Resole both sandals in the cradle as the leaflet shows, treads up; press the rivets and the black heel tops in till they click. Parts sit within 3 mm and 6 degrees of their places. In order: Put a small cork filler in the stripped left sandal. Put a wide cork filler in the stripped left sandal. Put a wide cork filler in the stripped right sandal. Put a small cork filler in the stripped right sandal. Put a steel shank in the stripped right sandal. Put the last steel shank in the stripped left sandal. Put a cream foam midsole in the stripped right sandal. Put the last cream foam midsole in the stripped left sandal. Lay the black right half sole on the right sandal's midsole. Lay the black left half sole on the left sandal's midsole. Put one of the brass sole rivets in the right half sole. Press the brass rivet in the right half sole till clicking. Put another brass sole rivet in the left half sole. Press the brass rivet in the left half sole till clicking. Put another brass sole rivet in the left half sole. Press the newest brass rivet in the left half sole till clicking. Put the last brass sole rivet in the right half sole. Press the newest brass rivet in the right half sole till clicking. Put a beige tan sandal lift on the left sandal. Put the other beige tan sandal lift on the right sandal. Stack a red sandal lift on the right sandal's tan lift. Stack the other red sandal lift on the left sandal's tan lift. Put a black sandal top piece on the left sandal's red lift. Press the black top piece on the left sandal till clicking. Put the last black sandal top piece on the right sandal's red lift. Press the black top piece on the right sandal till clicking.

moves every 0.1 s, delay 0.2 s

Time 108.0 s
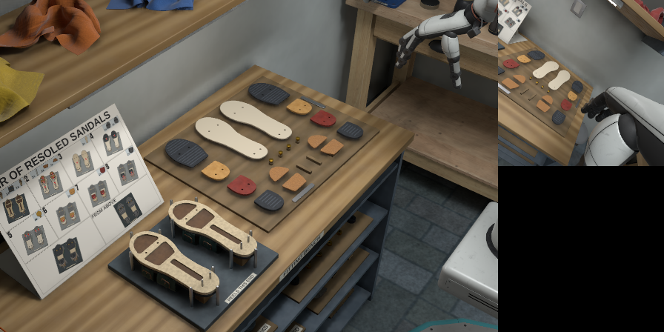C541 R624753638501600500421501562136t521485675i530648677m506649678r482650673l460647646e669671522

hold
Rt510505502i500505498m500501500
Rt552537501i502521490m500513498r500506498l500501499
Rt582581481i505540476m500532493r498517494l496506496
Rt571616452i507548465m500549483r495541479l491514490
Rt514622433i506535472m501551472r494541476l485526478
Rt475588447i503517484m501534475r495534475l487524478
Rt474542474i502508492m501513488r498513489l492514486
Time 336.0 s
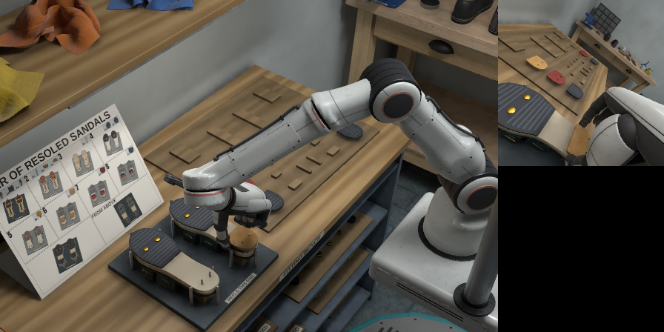C541 R497802539500600500562500579036t521527677i521606678m509564589r486561579l469559572e570690526

R501503500t500499500i500501500
R502503500t500499500i500501500
R502503500t500499500i500502500
R501501501t500498500i500502500
R501486501t500493500i500506500m500499506r500497504l500498504
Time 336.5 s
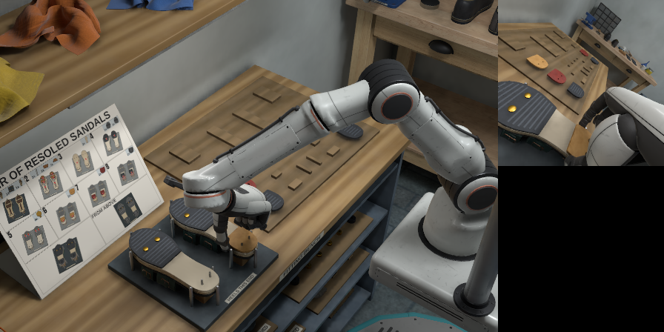C541 R497804539500600500562500579039t521525677i521609678m509564589r486561579l469559572e569690526

R500472505t500494500i500506500m500498510r500496505
R496475522t500497500i500502500m500497511r500497509l501498508
R492489541m500500509r500499506l501498506
R489499552500501500500i500498500m500501506l501500505
R488501554m500501504r500500503l500500502
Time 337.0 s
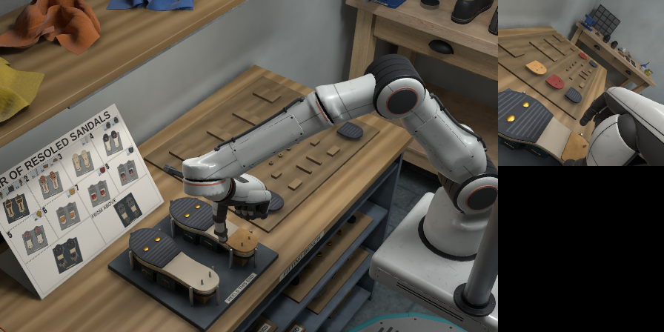C541 R496796543499600500562500579047t521519677i521615678m509561599r486557585l469557577e572688528

R489503555r500500503l500500503
R489504555r500500503
R489506554501501501500r500500503
R489508554l501500501
R490512553
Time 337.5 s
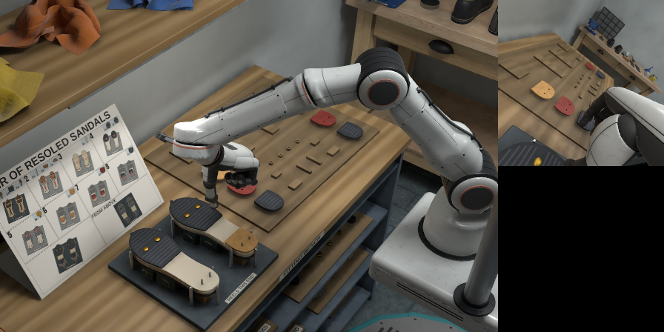C541 R490797572500600499562500578046t521520677i521613678m509562605r486557592l469556583e567691539

R489515553
R489517553
R490518551501501501500
R491518545
R493516538
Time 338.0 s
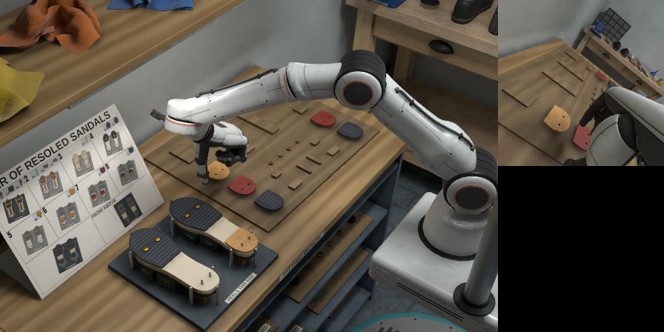C541 R483804601500600499563500577046t521520677i521613678m509562605r486557593l470556584e559701552

R496513524
R498511512
R499506504
hold
hold
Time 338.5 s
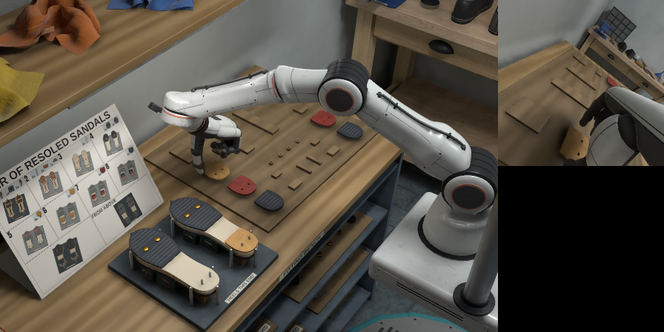C541 R480813618500600499564500577046t521520677i521613678m509562605r486557593l470556584e554712560

hold
R501505500
R501511501
R501512501
R501508500
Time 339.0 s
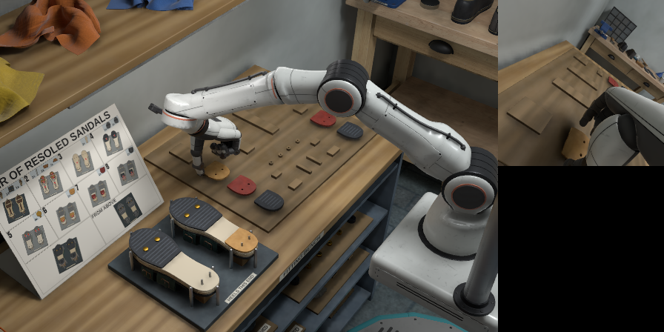C541 R479814618499600500564500577046t521520677i521613678m509562605r486557593l470556584e554712560

hold
R501501500
hold
hold
Rt500503500i500497500
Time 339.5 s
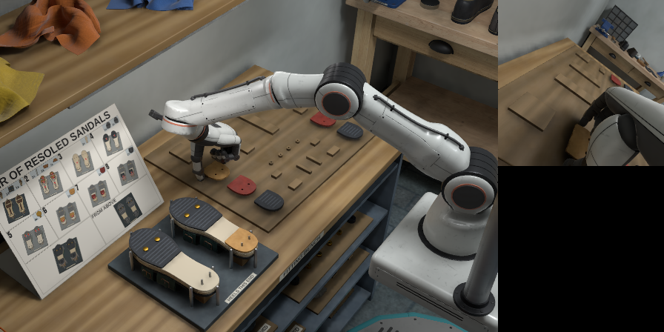C541 R479819618499600500564500577046t521520677i521613678m509562605r486557593l470556584e553714560

Rt500505500i500495500
Rt500505500i500495500
Rt500505500i500494500
Rt500505500i500495500
Rt500501500i500498500
Rt500510498i501490498m500500498r500500498l500500499
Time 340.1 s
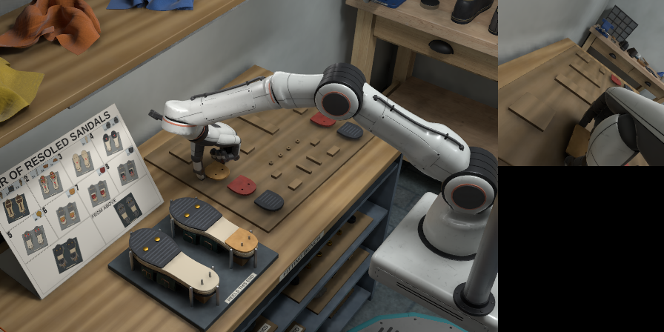C541 R479819618499600500564500577038t521525677i521607678m509562605r486557593l470556584e553714560

Rt501519496i502481496m500499495r500500496l500500496
R502497500t502526495i503475495r500500496l501500496
R502488499m500500495r500500496l501501496
R501479495t502526495i503474495m500500495r500500496l501501496
R500474482r500500496
R499472467m500500496r500501496l500501497
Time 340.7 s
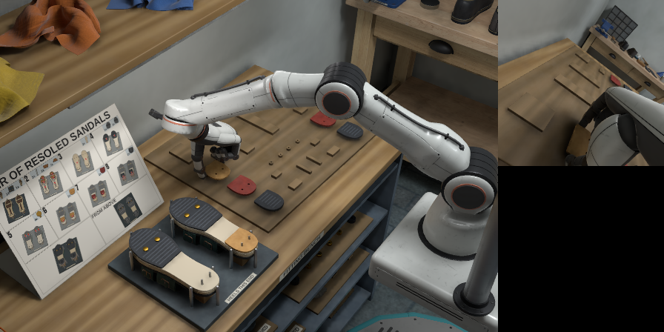C541 R479817618499600500564500577035t521527677i521606678m509561600r486557589l470556580e553713560

R499474457t502525495i503476495m500500496r500501496l500501497
R500477454
R500481453t502523496i502478496m500501496r499501496l500501497
R499483452499499500500
R499487450r499502498l500501498
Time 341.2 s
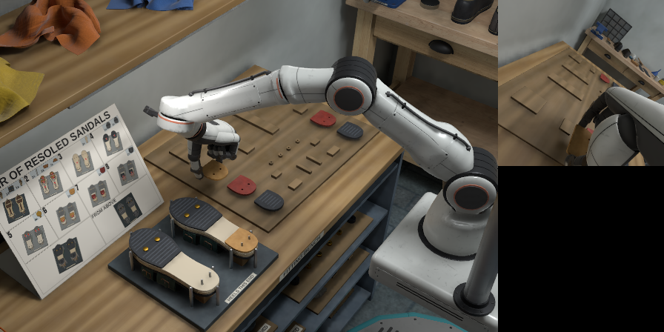C541 R478803600499600501564500577035t521527677i522605678m509561593r486558583l470558575e557704551

R500490449t501522496m500502498r500502499
R499494449t501521496i502479496r500502499
R499496449t501520496i502480496r500502499
R499497448499499499500t501519497i502481497
R499497449
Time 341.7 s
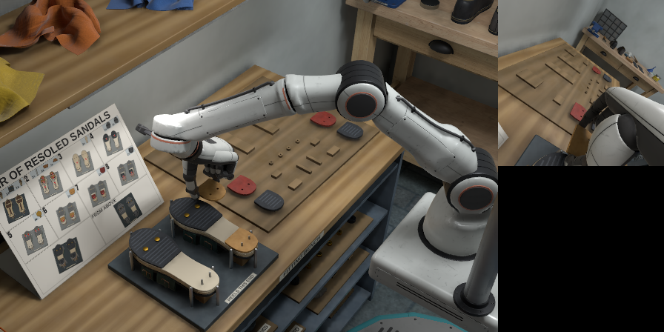C541 R477797573498600501563501577037t521527677i521606678m509564589r486560580l469559573e559700540

R500498449
R500498449t501518497i502481497
R499497449t501517497i502482497
R499498449i502483497
R500498450t501516498i502484497
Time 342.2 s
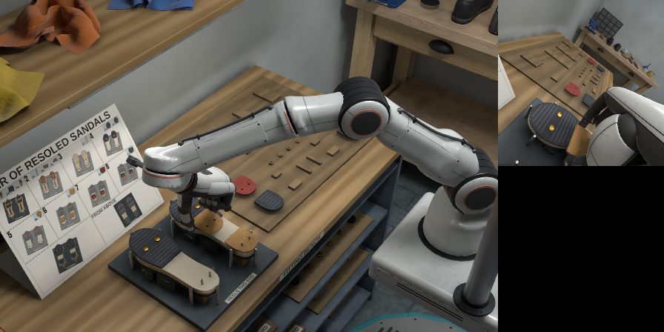C541 R476796544499600501563500578037t522527677i521606678m509564589r486561580l469559572e558702527

R500498450499499500500
R500499456
R500502464
R500506477t501518497i502484497
R500508490
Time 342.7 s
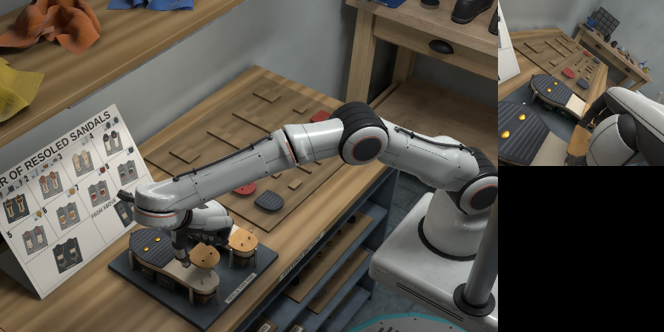C541 R475795517499600501562500578038t521526677i521605678m509564589r486561580l469559572e555709516

R501505498
Rt501519497i502482497
Rt501520497
R501499501
R501500501
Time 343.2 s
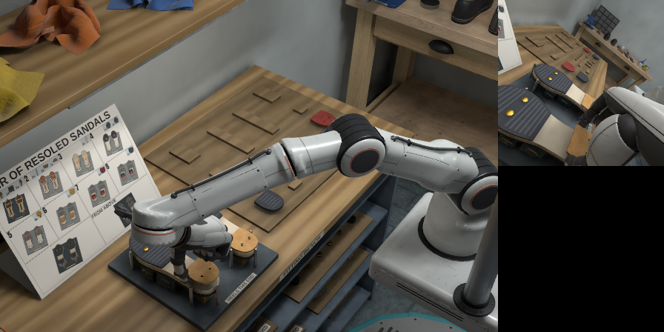C541 R474798510499600500562500578037t521526677i521605678m509564589r486561580l469559572e554712512

R501502502t501519497
R502504502
R502503502t501517497i502483497
R501501501
R501501500i502484497
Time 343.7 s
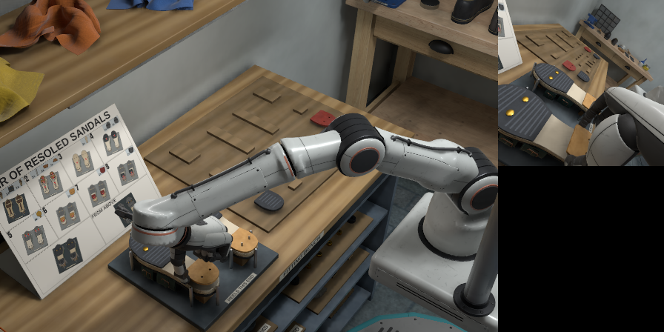C541 R474800511499600500562500578037t521526677i521606678m509564589r486561580l469559572e554713513

R501501500t501518497i501483497
R502502500i501482497
R502502501t501519497
R501502500i502482497
R501500500t501518497i502483497
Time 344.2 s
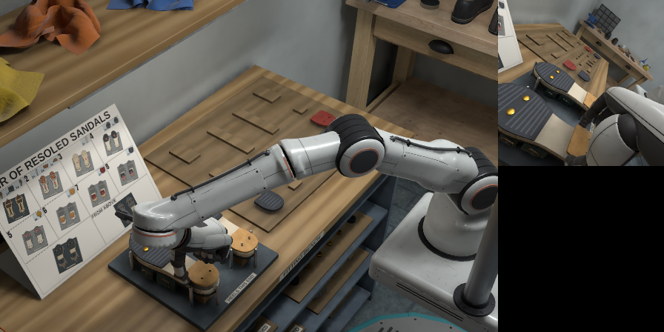C541 R474801511499600500562500578037t521526677i521606678m509564589r486561580l469559572e554713513

Rt501516497i502484497
hold
Rt501512498i502488498
R501501500t500504500i500496500
R501502500501499500500t500500501i500501500
R502503501t500499500i500501500
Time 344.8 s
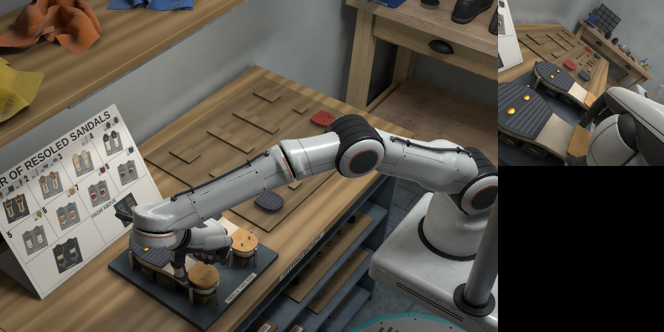C541 R474802511499600500562501578038t521526677i521606678m509564589r486561580l469559572e554713513

R502503500t500499500i500502500
R501503501t500498499i500502500
R501501500t500495500i500506500m500499503r500499502l500499502
R501486500i500505500m500499508r500500505l500499504
R502472503499501500500t500497500i500503500m500499508r500498505l500498504
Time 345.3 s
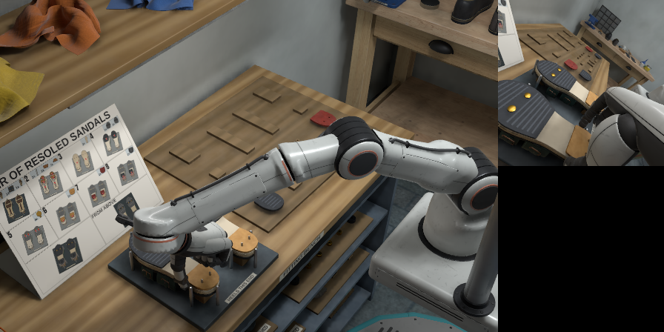C541 R474804511499600501561500579042t521523677i521609678m509564589r486561580l469559572e553714512

R506475519m500500509r500495506l501498508
R510488536t500501500m500499508r500496506l501498506
R513495546m500499507r500498505l500500504
R513498550r500500503l501500502
R514500551m500500502r500500503l501500502
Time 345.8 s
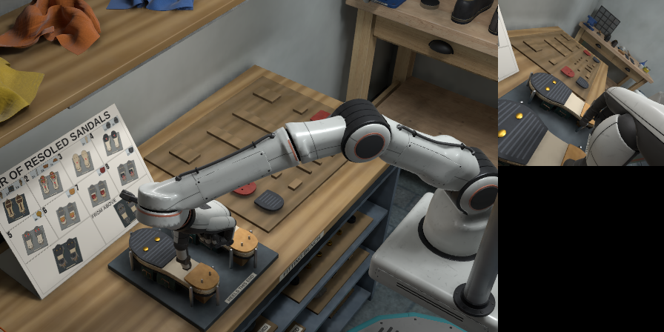C541 R477795521499600500562501578047t521520677i521613678m509562602r486556589l469556581e557707517

R514501550501501500500
R513501551r500501502l500499502
R513501551r500501502
R513501550
R514502550
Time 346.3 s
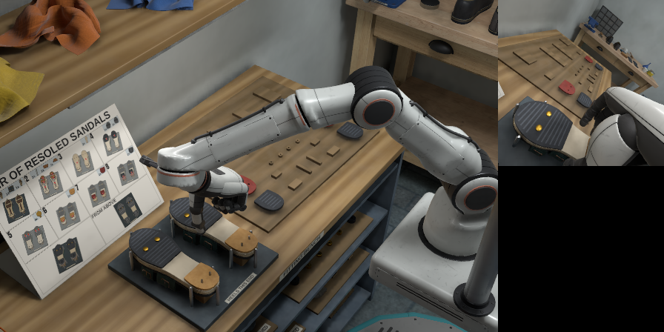C541 R484796549499600499562501578046t521520677i521613678m509562605r486556593l470556584e563696529

R514503551501501500500
R513505549
R513509549
R513513548
R512517547
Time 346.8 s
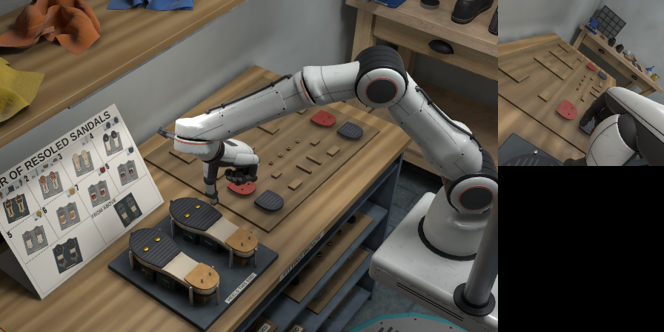C541 R491799576499600499563501578046t521520677i521613678m509562605r486557594l469555585e567691540

R512521544501501500500
R511521537
R509519530
R506515518
R503512508
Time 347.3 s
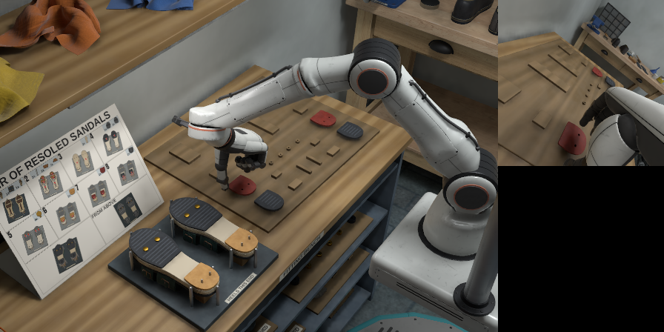C541 R497810599500600499564501577046t521520677i521613678m509562605r486557594l469555585e567693550

R501506503
R501501501
hold
hold
R501505500
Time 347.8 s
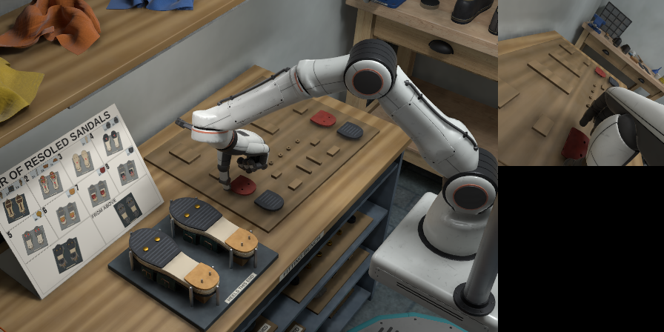C541 R498814603499600500564501577046t521520677i521613678m509562605r486557594l469555585e565695553

R501511500
R501512500
R502508500
R502503500
R501500500
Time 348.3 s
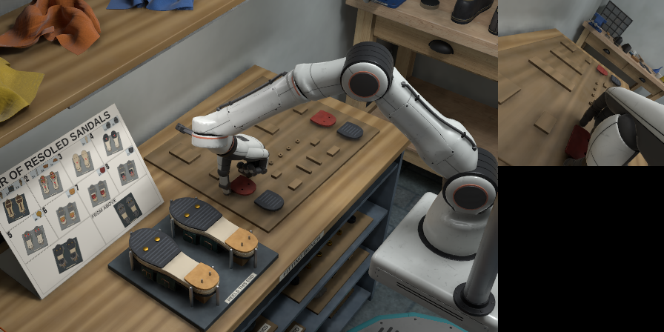C541 R498818603500600500564500577046t521520677i521613678m509562605r486557594l469555585e564697553

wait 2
Rt500503500i501497500
Rt500505500i500494500
Rt500505500
Rt500505500i500495500
Rt500505500i501494500
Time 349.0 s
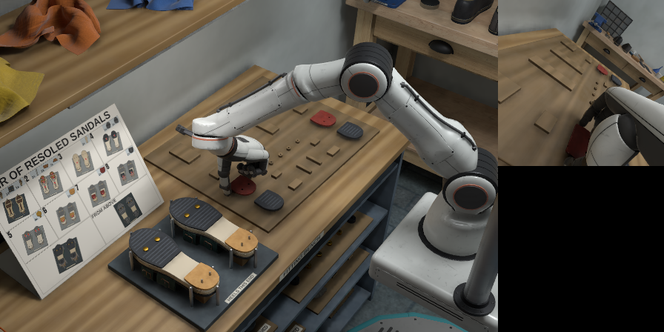C541 R498819603500600500564500577041t521524677i521610678m509562605r486557594l469555585e563697553

Rt500508499i501490499m500500499r500500499l501501499
Rt501517497i502481497m500500495r500500496l501501496
Rt502525494i503474494
R501498500t502524495m500500495r500500496l501501496
R501489499t502526494i503472494m500500496r500500496l501501496
R500479496i503474495m500500496r500500496
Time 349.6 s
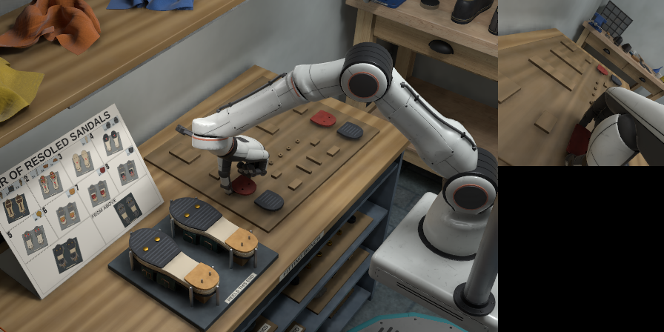C541 R498819603500600500564500577035t521528677i521607678m509562600r486557590l470556581e563697553

R497472484m500500496r500501496l500501497
R494471470m500500496r499501496l500501497
R492472460m500500496r499501496l500501497
R491476457m500500496r499501496l500501497
R490481455500499500500
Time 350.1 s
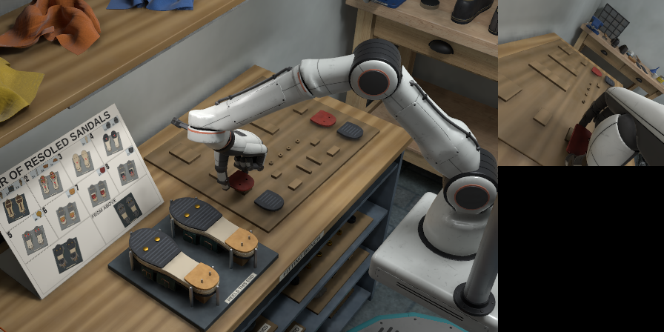C541 R495807594499600500564500577035t521528676i522607678m509562594r486558584l470558576e567693549

R489484453m500501497r500502498l500501498
R489488452
R489491451
R490494451m500501499r499502499
R490496450
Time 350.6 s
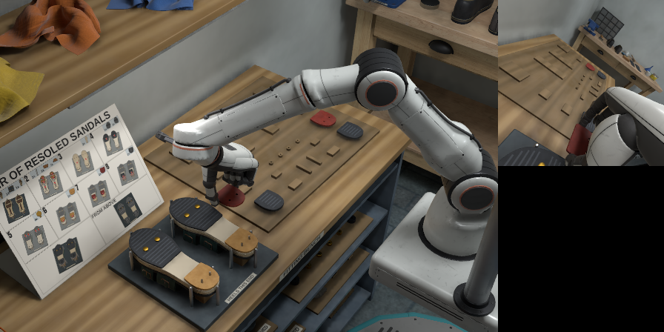C541 R489798568499600501563500578036t521528676i522607678m509563589r486559580l469560573e567691538

R489497450499499500500
R489498450
R489498450
R489498450
R489499452
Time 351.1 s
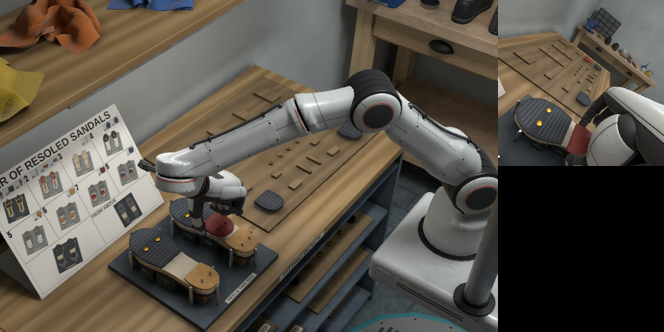C541 R482796540499600501563499578036t521528676i522607678m509564589r485561580l469560573e562697527

R490500452
R491501458499499501500
R493502465
R495505479
R498507490
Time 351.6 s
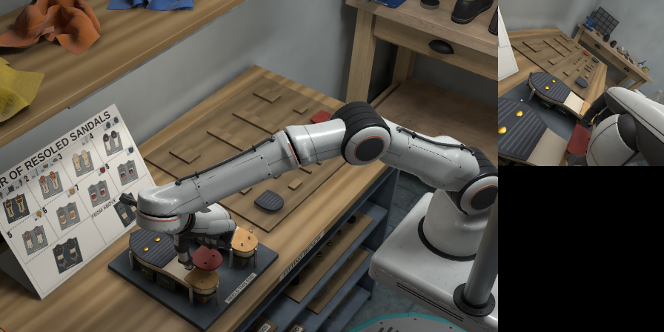C541 R476796515499600501562500578036t521528676i522607678m509564589r485561580l469560573e556708516

R500505498
hold
R501499501499500500500
hold
Rt503525495
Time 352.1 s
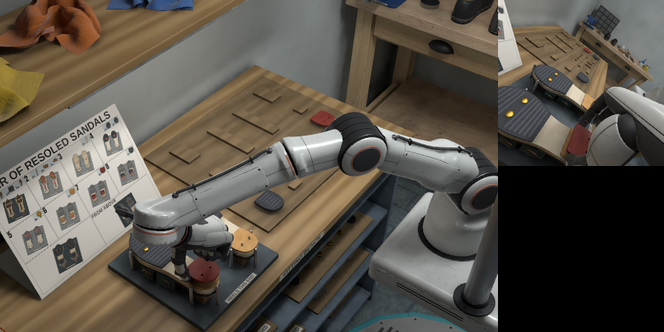C541 R475798511499600501562500579036t521528676i522607678m509564589r485561580l469560573e555712513

hold
R501502500500499500500
R500505499501499499500
R500505499
hold
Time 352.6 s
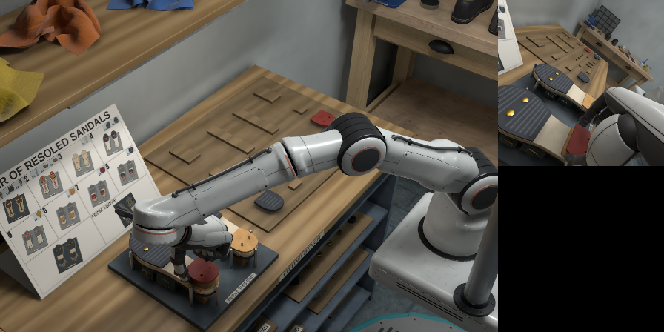C541 R474799511499600500561500579036t522528677i522607678m509564589r485561580l469560573e554712513

R501500501
R502501501
R502502500
R501502500
R501502500
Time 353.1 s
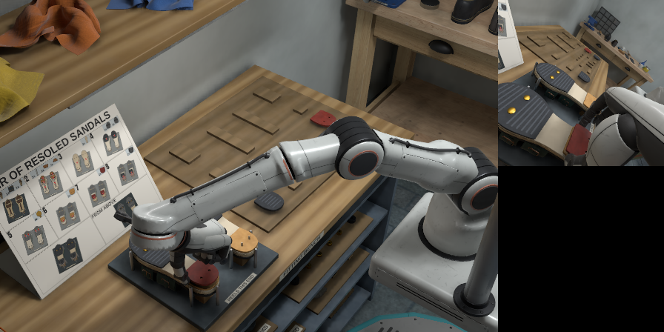C541 R474801511500600501561499579036t522528677i522607678m509564589r485561580l469560573e553714512

hold
hold
hold
hold
R502498501
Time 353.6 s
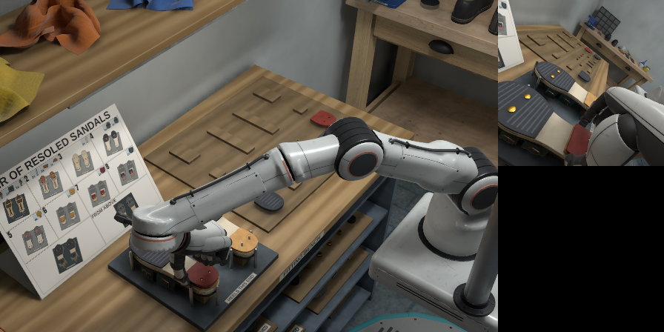C541 R474802510500600501561499579036t522528677i522607678m509564589r485561580l469560573e553714512

hold
hold
hold
R501500500t501512498i501487498
R501501500t500499500i500499500
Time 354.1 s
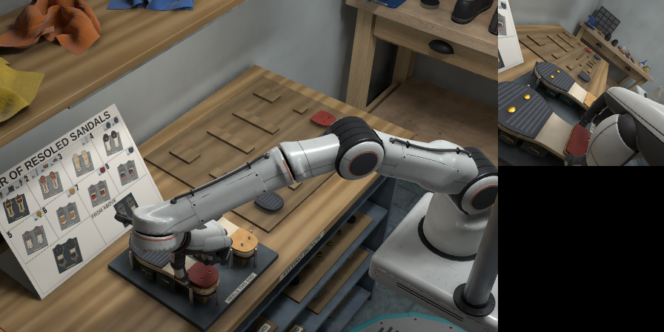C541 R474801510500600501561499579036t522528677i522607678m509564589r485561580l469560573e553714512

R502501500500499500500i500501500
R502501500t500499500i500502500
R501501500t500499500i500502500
R501499501t500498500i500502500
R502487501t499494500i500505500m500498506r500499502l501497503
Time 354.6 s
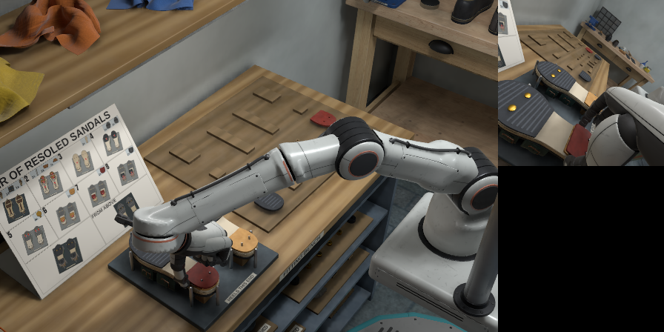C541 R474802510500600501561499580040t522525677i521609678m509564589r485561580l469560573e553714512

R504476504500501500500t499495500i500504500m500497510r500497509l500498504
R511479519t499497500i500502500m500497511r500499507l501497508
R518489537m500500509r500499504l500499505
R523495546i500499500m500501507r500500503
R525498548r500500503l501500502
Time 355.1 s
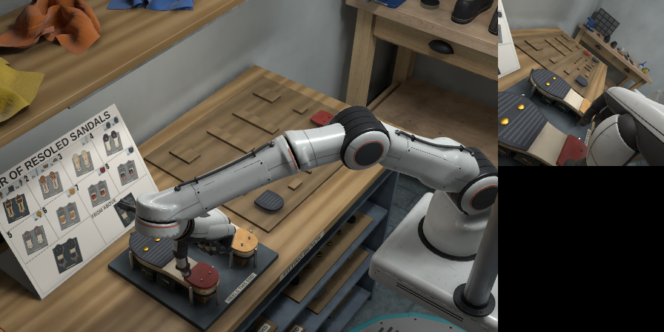C541 R477796516500600501561499579046t521520677i521613678m509561599r485559587l469556579e556709514

R526501549500501500500r500500503l501500502
R525502548r500500503l501500502
R525503549r500500503l501500503
R525503549r500499502
R526503549m500500501r500499502
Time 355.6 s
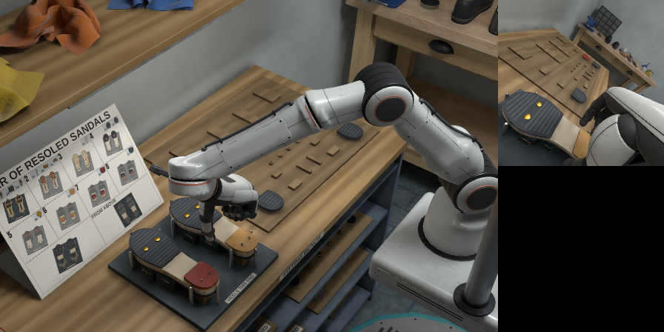C541 R490796542499600500562501579046t521520677i521613678m509562605r486558591l469556582e567692527

R525503549l500499501
R525504549
R525505549501501500500
R525505549
R525504549
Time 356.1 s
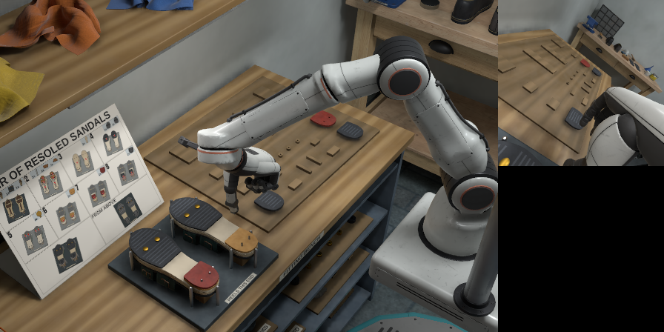C541 R504799569499600499562501579046t521520677i521613678m509562606r486557594l469555585e576684537

R525504549
R525505549
R525505549
R525505549501501499500
R525504550
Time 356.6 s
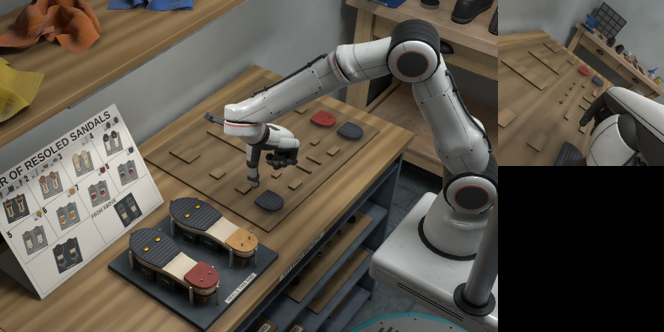C541 R518802596499600499562501578046t521520677i521613678m509562606r486557594l469555585e584680546

R525504549
R525505549
R525505549502501500500
R525505550
R525505550
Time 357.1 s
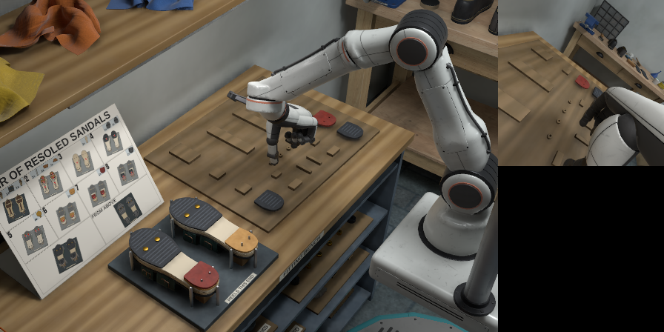C541 R531806622500600499563501578046t521520677i521613678m509562606r486557594l469555585e588679556

R525505549
R525505549
R524504549
R525505550501501500500
R525505550
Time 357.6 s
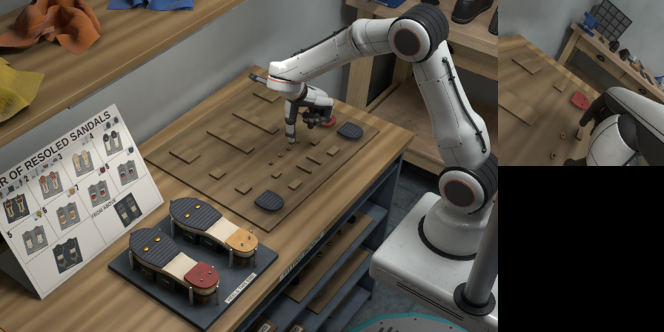C541 R545809649500600499563501577046t521520677i521613678m509562606r486557594l469555585e590682567

R524505548
R522504544
R520504538
R513505526
R507506514
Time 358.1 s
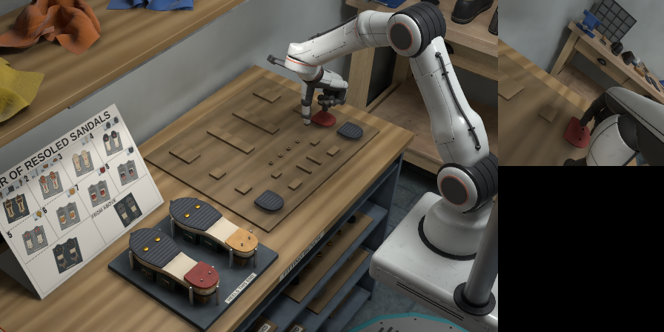C541 R558812674500600498564502577046t521520677i521613678m509562606r486557594l469555585e593687580

R502504505
hold
hold
hold
hold
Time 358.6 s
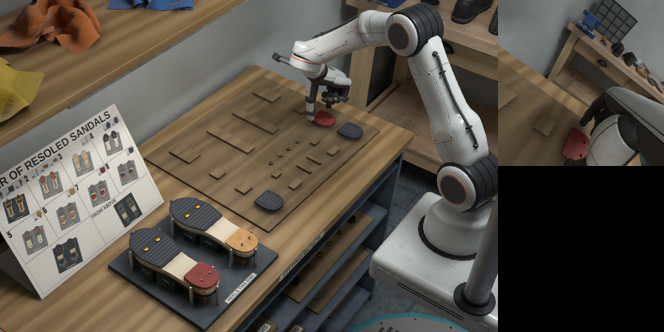C541 R561814680500600499564501577046t521520677i521612678m509562606r486557594l469555585e593690584

hold
hold
R500499499
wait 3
R501505499
R501511499500500501500
R501512499
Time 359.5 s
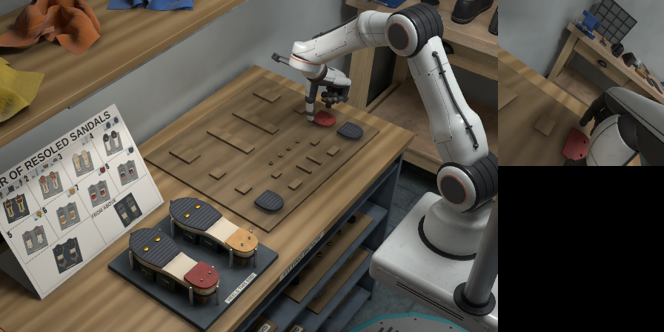C541 R560814680500600500564501577046t521520677i521612678m509562606r486557594l469555585e593690584

R500508499
R500504499
hold
hold
Rt500506500i500495500
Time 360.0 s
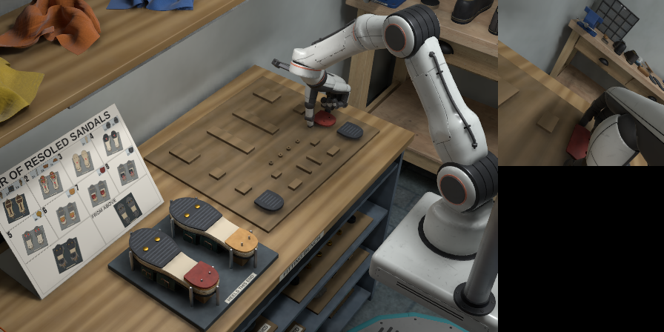C541 R560819680499600500564501577046t521520677i521612678m509562606r486557594l469555585e592691586

hold
Ri500495500
Rt500504500i500495500
Rt500504500i500495500
Rt500500499i500499500
Rt500508499i501490499m500500498r500500498l501501498
Rt501518497i502481497m500499495r500500496l501501496
